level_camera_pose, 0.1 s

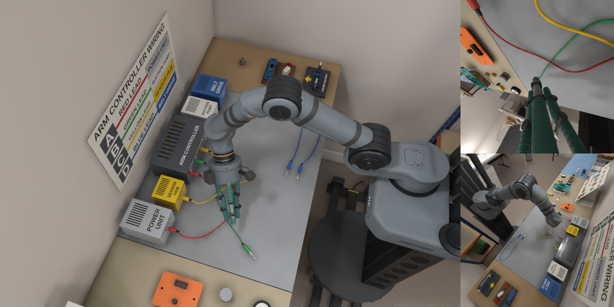R -1 1082 406, 12 78 -61, -14 62 77, 26. Camera 1963, -1 86 51, 100 1 0
R500771352512578439486562577026

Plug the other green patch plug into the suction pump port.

R502772346524579443469562572026
